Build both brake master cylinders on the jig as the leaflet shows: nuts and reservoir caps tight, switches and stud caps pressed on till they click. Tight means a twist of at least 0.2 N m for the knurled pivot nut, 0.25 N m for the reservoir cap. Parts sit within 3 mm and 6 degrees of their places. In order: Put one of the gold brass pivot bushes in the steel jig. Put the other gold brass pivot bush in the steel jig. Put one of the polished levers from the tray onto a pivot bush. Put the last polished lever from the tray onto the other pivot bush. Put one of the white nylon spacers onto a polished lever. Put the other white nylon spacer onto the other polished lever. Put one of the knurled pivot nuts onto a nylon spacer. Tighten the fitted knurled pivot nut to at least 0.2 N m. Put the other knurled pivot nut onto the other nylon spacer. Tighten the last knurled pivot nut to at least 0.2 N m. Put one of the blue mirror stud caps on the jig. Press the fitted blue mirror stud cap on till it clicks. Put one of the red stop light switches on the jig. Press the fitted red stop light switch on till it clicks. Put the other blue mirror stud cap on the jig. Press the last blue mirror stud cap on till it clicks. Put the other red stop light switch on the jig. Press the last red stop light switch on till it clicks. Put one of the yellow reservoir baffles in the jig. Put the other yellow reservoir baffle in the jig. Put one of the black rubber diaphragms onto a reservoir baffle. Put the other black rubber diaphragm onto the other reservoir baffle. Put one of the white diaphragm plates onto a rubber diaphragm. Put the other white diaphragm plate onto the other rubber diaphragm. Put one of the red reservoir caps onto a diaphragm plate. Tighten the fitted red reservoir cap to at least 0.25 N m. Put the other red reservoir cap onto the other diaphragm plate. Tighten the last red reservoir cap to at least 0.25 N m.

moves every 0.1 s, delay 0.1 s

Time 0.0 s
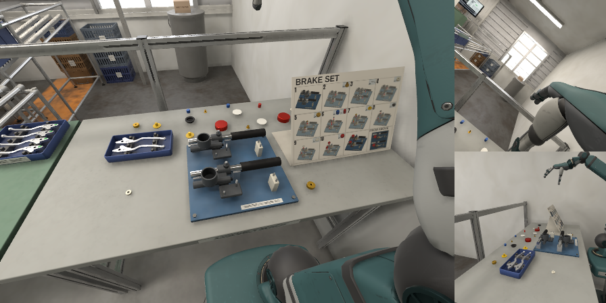C547 R510505363487588546484452586096t515488623i521606624m504606625e540534251 E489547

hold
Rm500498500
Ri498500500m500481499
Ri496500500m500456485
Ri495500500m501445462
Rm502459456
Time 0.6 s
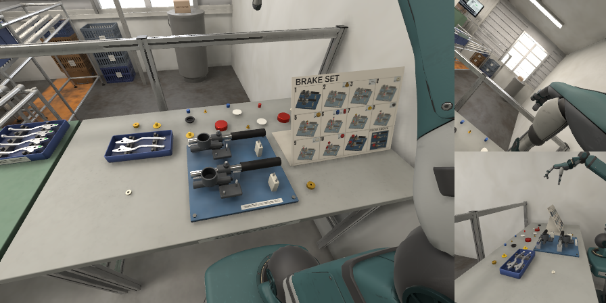C547 R510505363487588546484452586080t515488623i518606624m504561609e540534251 E489547

Ri498500500m502483469
hold
Rm500499494
Rt500501500i499499500m500500496
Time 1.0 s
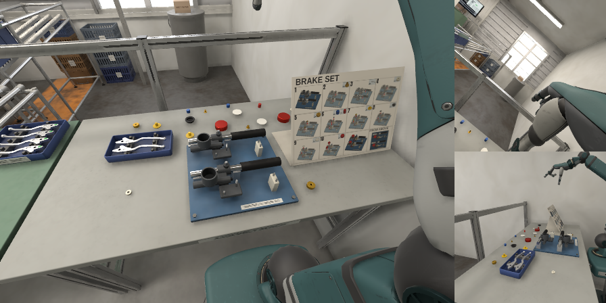C547 R510505363487588546484452586072t515488623i516605624m506544577e540534251 E489547

R501506504499501500500t500511501i499489501m500500497
R503517509496501499500t500515501
R505529516493502498500t500515501i500486501
R506539521492503498500t500513500i501487500
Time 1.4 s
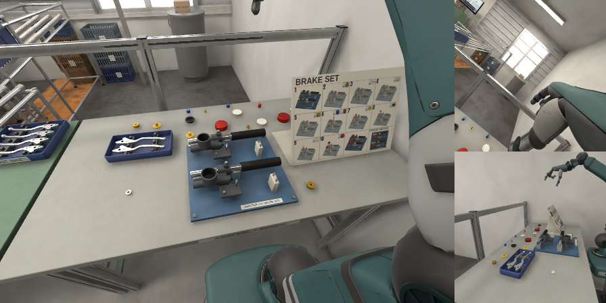C547 R512514367489591540485458590049t515504624i515590625m506544575e539534252 E489547

R507544524491503498500t500513500i501487500
R508545524491503498500t500513500i500488500
R507545524492502498500t500512500i500488500
R506545523493502498500t500509500i500488500
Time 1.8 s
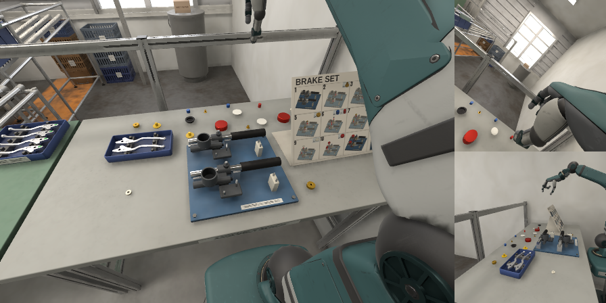C547 R514534377493595529488470595025t515519624i515574625m506544575e538533256 E489547

R505546522494502498500t500509500i500489500
R505548522494502499500t500508500i500495500
R506548521495502499500t500503500i500496500
R506547521495501498500t500503500
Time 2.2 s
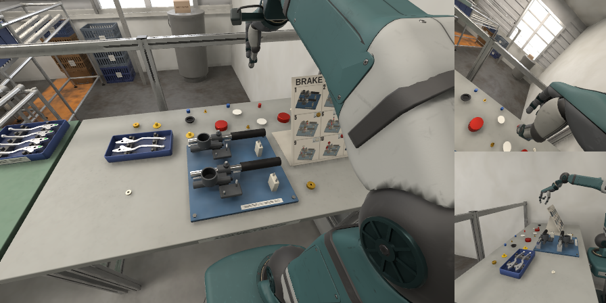C547 R517554386495598521490479597014t515526625i516566625m506544575e537533262 E489547

R506545522495501498500t500505498i500493498m500500499
R506545523495502499500t500501500i500499500
R507545523495502499500t500507498i500493498m500500498
R507544522494501499500t501511497i502489497m500500497
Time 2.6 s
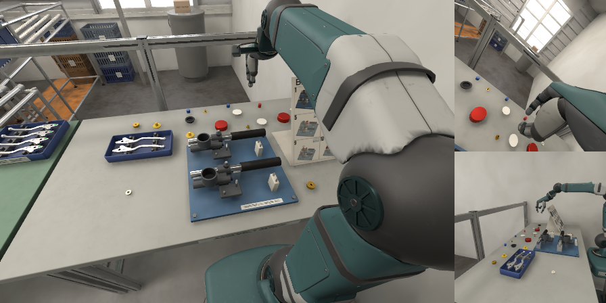C547 R519571394497599514491486599009t515529624i516563625m506544573e536533271 E489547

R506545523494501499500t500499501i500503501m500500501
R506547523495501499500i499507502
R506544521495501499500t499493502
R506537517495501499500
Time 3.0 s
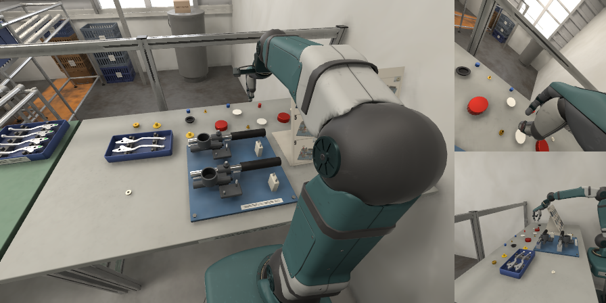C547 R521592404499600504492496600010t515529624i515564625m506544574e535534284 E489547

R505527514496501499500
R503520510
R502513507499500500500
R502508504499500500500
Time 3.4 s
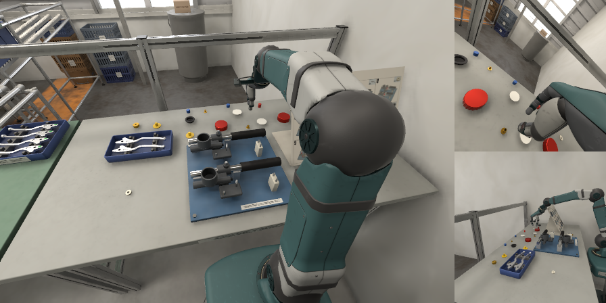C547 R523600408500600501493499600010t515529624i515564625m506544574e535536291 E489547

R501503502499500500500
R500501501
hold
hold
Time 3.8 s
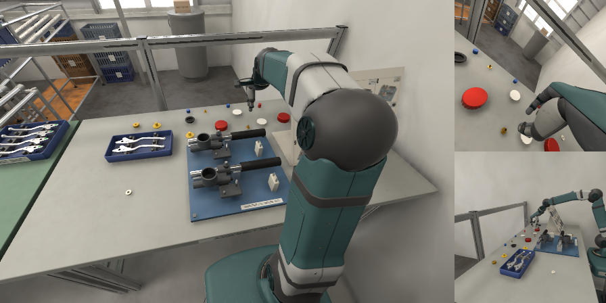C547 R523601408500600500493500600010t515529624i515564625m506544574e534536292 E489547

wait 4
Re500496501
hold
R500501500e500492501
Re500492502
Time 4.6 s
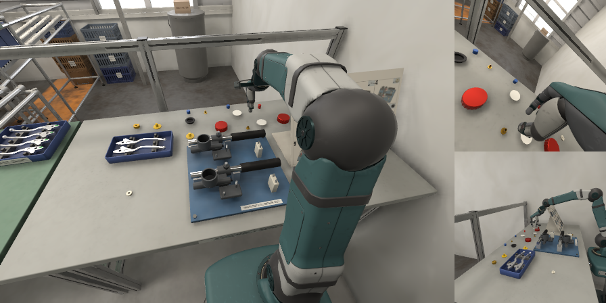C547 R523603408500600500493500600010t515529624i515564625m506544574e534537292 E489547

Re500490502
Re500491502
Re500490502
Re500489502
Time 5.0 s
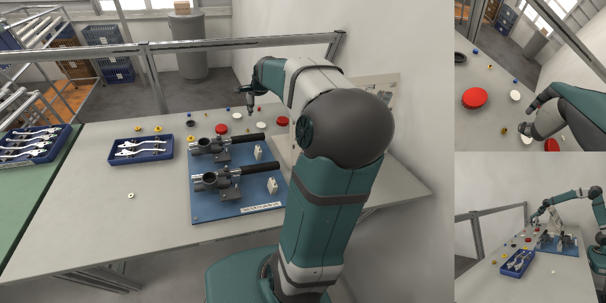C547 R523608408500600500493500600010t515529624i515564625m506544574e534537293 E489547

Re500487503
Re500486504
Re500486504
Re500486504
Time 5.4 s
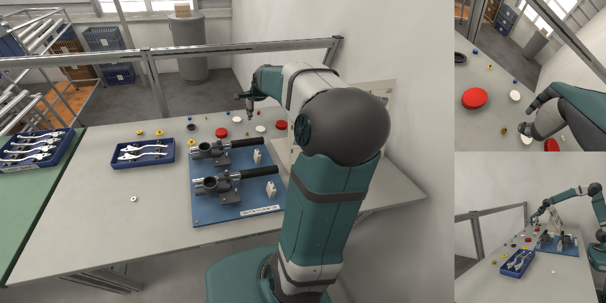C547 R523614408500600500493500600010t515529624i515564625m506544574e534538295 E489547

Re500485505
Re500483506
Re500483506
Re500483507
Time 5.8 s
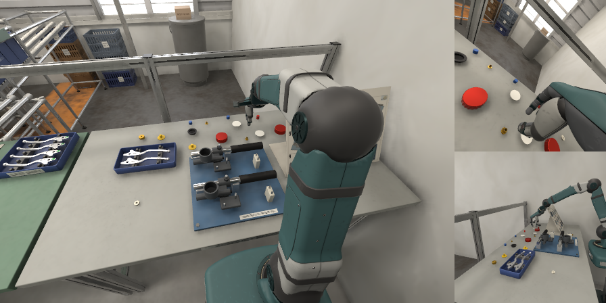C547 R523622408500600500493500600010t515529624i515564625m506544574e534539297 E489547

Re500483507
Re500482508
Re500482508
Re499482509
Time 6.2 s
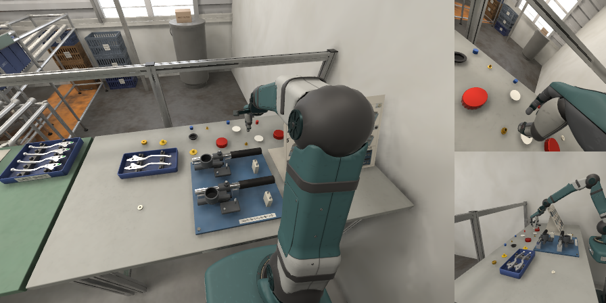C547 R523630408500600500493500600010t515529624i515564625m506544574e534539300 E489547

Re499483509
Re499483509
Re499484510
Re499484510
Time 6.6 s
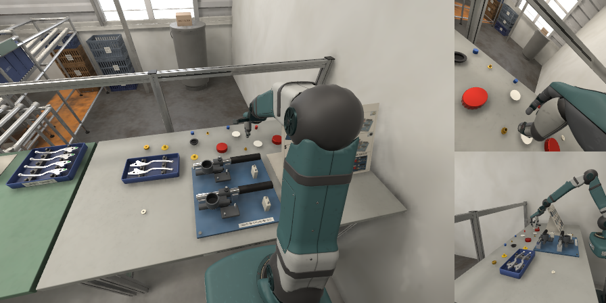C547 R523640408500600500493500600010t515529624i515564625m506544574e534542304 E489547

Re499484510
Re499484511
Re499484511
Re499485512
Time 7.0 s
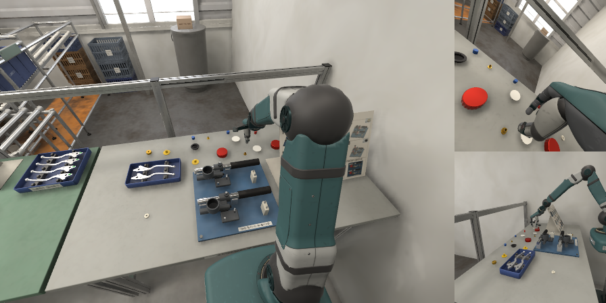C547 R523648408500600500493500600010t515529624i515564625m506544574e533543309 E489547

Re499485512
Re499485512
Re499486512
Re499487512
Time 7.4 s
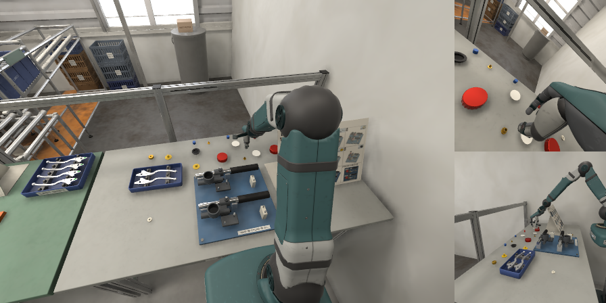C547 R523657408500600500493500600010t515529624i515564625m506544574e533546314 E489547

Re499487512
Re499487512
Re499488513
Re499488513
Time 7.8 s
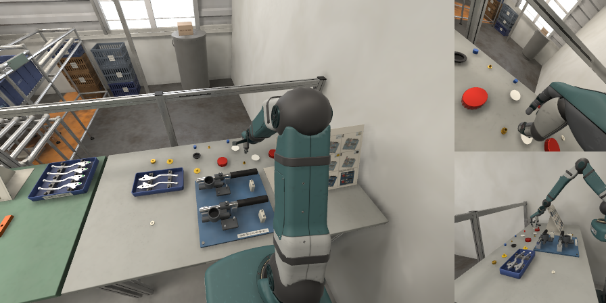C547 R523666408500600500493500600010t515529624i515564625m506544574e533550319 E489547

Re499488513
Re499489513
Re499490512
Re499490512
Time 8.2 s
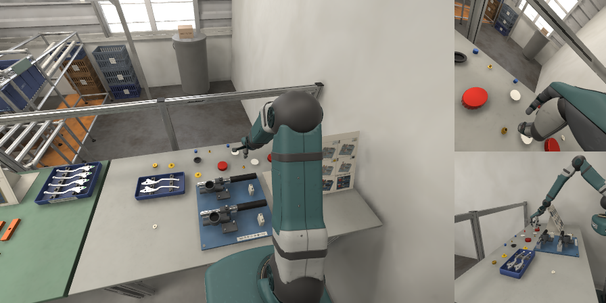C547 R523676408500600500493500600010t515529624i515564625m506544574e532555324 E489547

Re499490512
Re499491512
Re499492512
Re499492512
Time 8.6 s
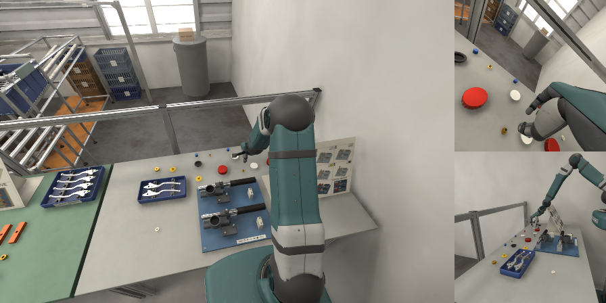C547 R523684408500600500493500600010t515529624i515564625m506544574e532559330 E489547

Re499492512
Re499493510
Re500494508
Re500495507
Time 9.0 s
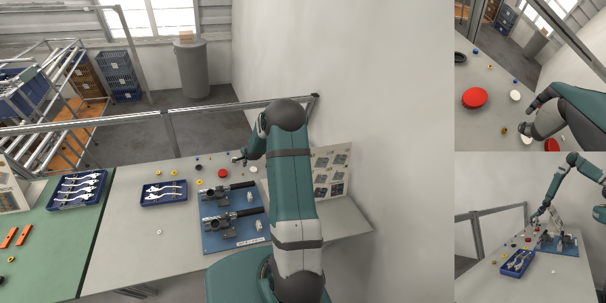C547 R523692408500600500493500600010t515529624i515564625m506544574e532564334 E489547

Re500495506
R501499500e500496506
Re500496505
R500499500e500496504
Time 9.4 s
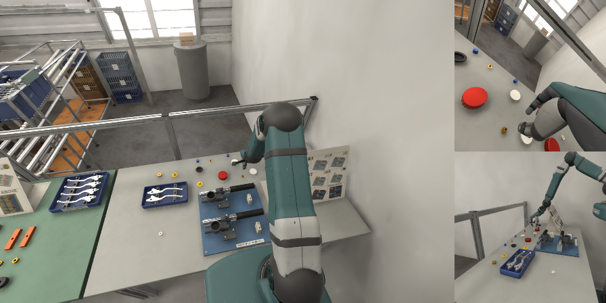C547 R523697408500600500493500600010t515529624i515564625m506544574e531567336 E489547

Re500497505
hold
Re500498503
hold
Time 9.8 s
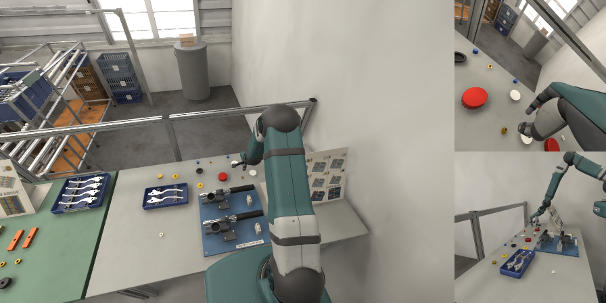C547 R523700408500600500493500600010t515529624i515564625m506544574e531570338 E489547

hold
hold
R500499500
hold
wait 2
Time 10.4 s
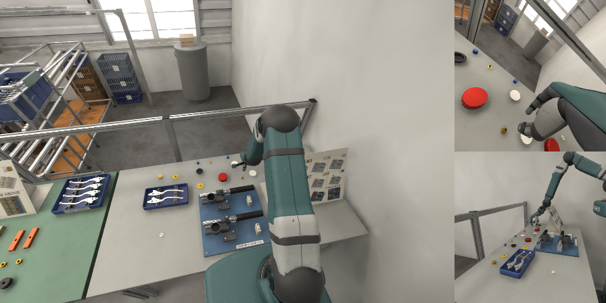C547 R523700408500600500493500600010t515529624i515564625m506544574e531570338 E489547

R500500500e500499502
Re500498504
R500501500e500498506
Re500497507
Re500496508
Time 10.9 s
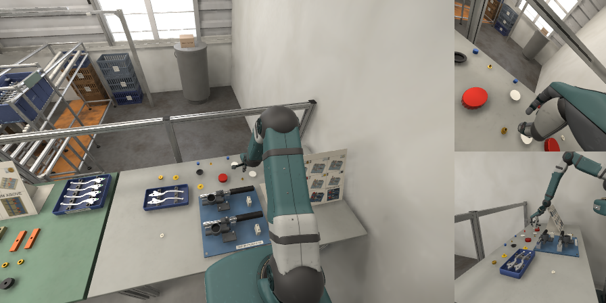C547 R523704408500600500493500600010t515529624i515564625m506544574e531572340 E489547

Re500496508
R501499500e500496507
Re500496506
hold
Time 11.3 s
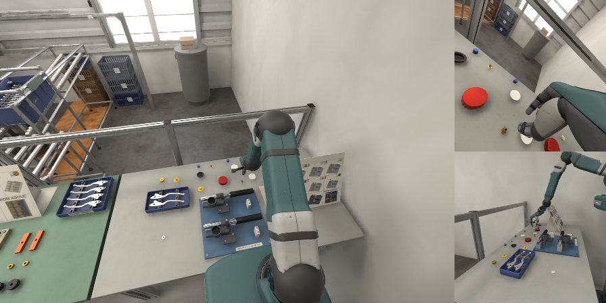C547 R523711408500600500493500600010t515529624i515564625m506544574e531578343 E489547

Re500498503
Re500497503
Re500498503
Re500498503
Re500498504
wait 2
R504514500500501500500
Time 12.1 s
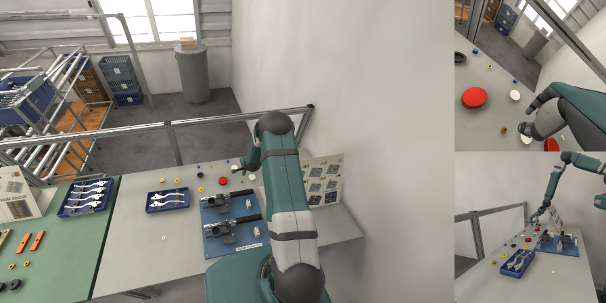C547 R523710408500600500493500600010t515529624i515564625m506544574e531578343 E489547

R508527500499502500500
R508529501
R505521501501501500500
R502512499
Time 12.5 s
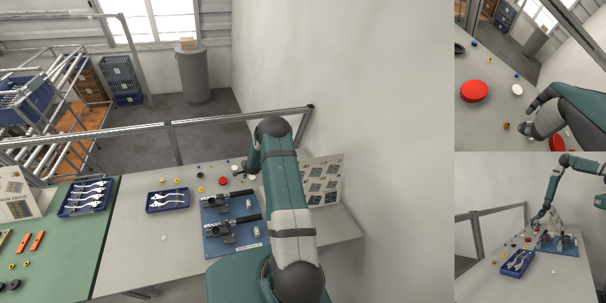C547 R525721408500600499495501600010t515529624i515564625m506544574e532586347 E489547

R500506499
R500503500
R500502500
hold
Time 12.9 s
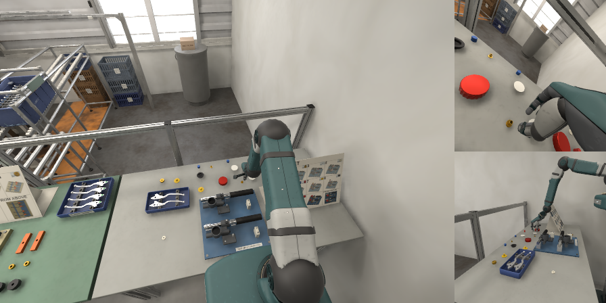C547 R525723408500600500495500600010t515529624i515564625m506544574e532588348 E489547

hold
hold
R496510499500499500500
R493520499500498500500
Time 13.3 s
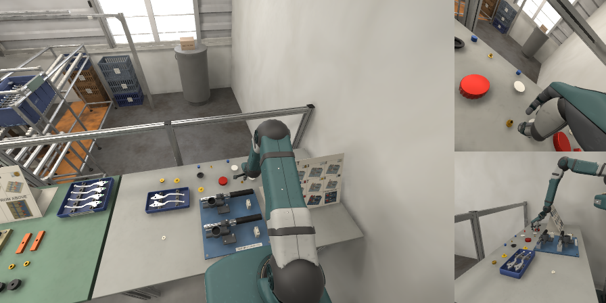C547 R525724408500600500495500600010t515529624i515564625m506544574e532589348 E489547

R494523499
R497519500
R499514499
R500510500
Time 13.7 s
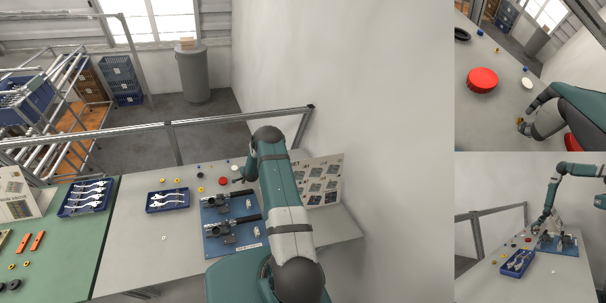C547 R523733408500600500494500600010t515529624i515564625m506544574e531597350 E489547

R500507500
R500504501
hold
hold
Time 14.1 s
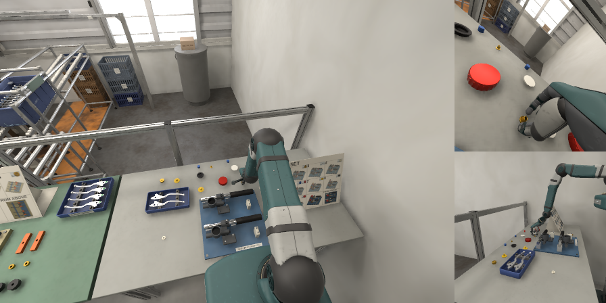C547 R523735408500600500494500600010t515529624i515564625m506544574e531599351 E489547

R500500499
hold
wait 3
R499500500
hold
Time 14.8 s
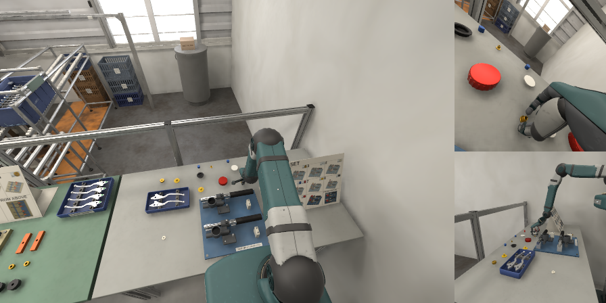C547 R523735408500600500494500600010t515529624i515564625m506544574e531599351 E489547

R500500500
hold
Rt500506500i500496500
hold
Ri500495500
Rt500505500i500495500
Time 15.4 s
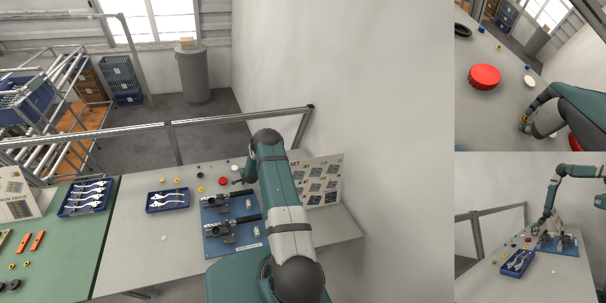C547 R523735408500600500494500600004t515533624i515561625m506544574e531599351 E489547

Rt500504500i501495500
Rt500504500i501495500
Rt500501499i500498499
R500498500t500504498i500496498m500500498
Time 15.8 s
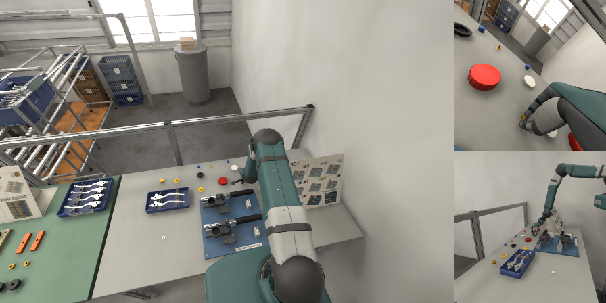C547 R523735408500600500494500600000t515536625i516557626m506544574e531599351 E489547

R500497500m500500497
Rt501505499i501496499m500500497
Rm500500497
hold
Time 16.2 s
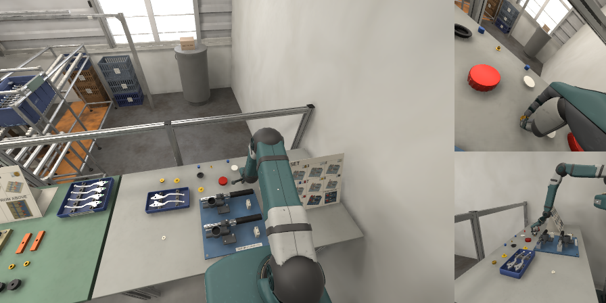C547 R523734408500600500494500600000t515537624i516557625m506544571e531598351 E489547

Rt500504499i500495499m500500497
hold
hold
R501487500
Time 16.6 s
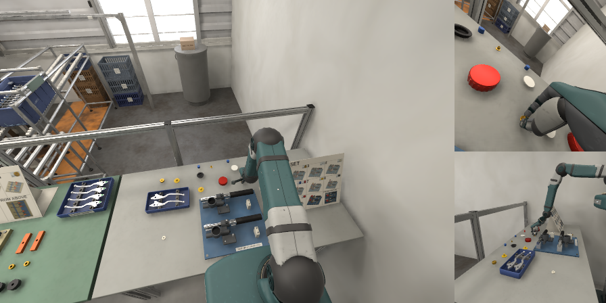C547 R523734408500600500494500600000t515537624i516557626m506544568e531598351 E489547

R499474498
R493466487500498500500
R485464475500496500500
R480466467499495500500
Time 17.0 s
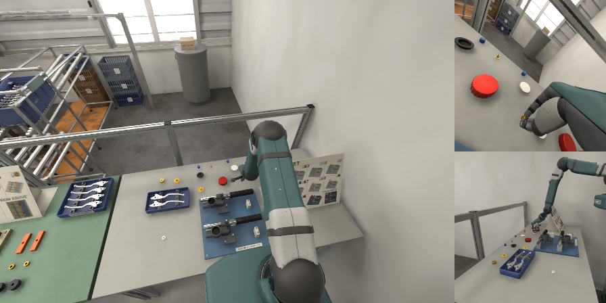C547 R520721403500600501491499600000t515537624i516557626m506544568e529585346 E489547

R477469462499494500500
R476473459499494500500
R476475458499494500500
R478476458499493500500
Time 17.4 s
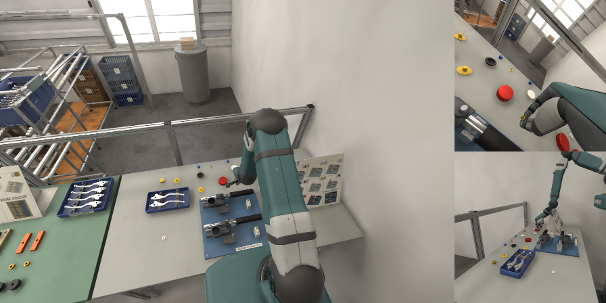C547 R510707384500600500481500598000t515537624i516557626m506544568e524571338 E489547

R479477457500493500500
R480482455500493500500
R482490455500493500500
R483505462500493500500
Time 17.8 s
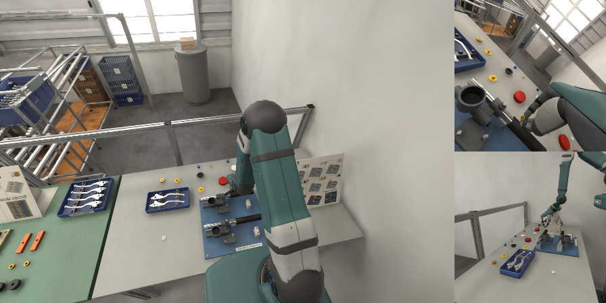C547 R503701368500600501472499596000t515537624i516557626m506544568e518561330 E489547

R484517473499494500500
R489521484499496500500
R494518493
R498512497
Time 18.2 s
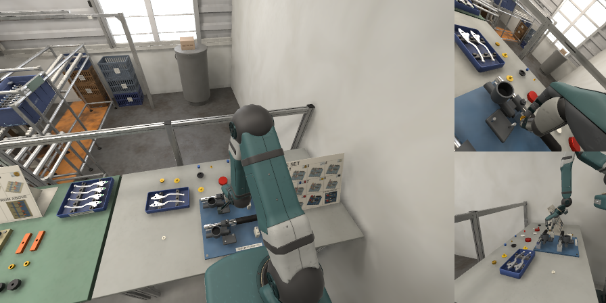C547 R499708360500600500466500594000t515537624i516557626m506544568e513568333 E489547

R499507499499500500500
R500503500
R500502500
hold
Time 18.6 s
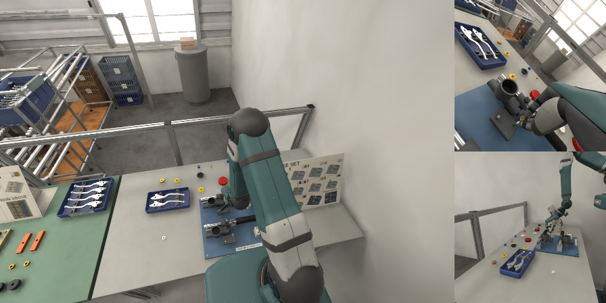C547 R499710360500600500466501594000t515537624i516557626m506544568e512570334 E489547

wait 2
R501501499
R501502498
R501503498
R501505499
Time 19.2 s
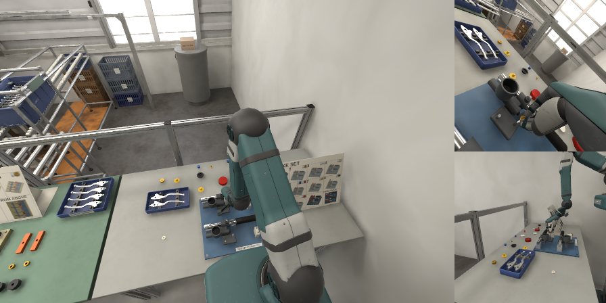C547 R499711359500600500466500594000t515537624i516557626m506544568e512570335 E489547

R501505500
R500504501
R500504500
R500504500
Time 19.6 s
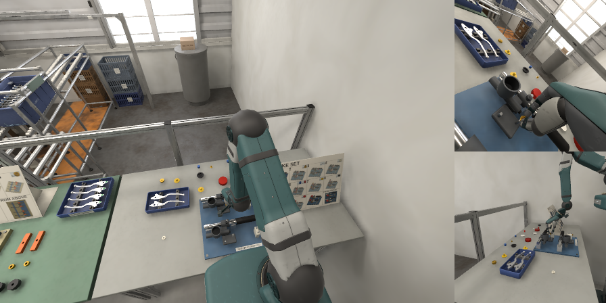C547 R499713359500600500466500594000t515537624i516557626m506544568e512572336 E489547

R500504500
R500505500
R501506499
R501506499
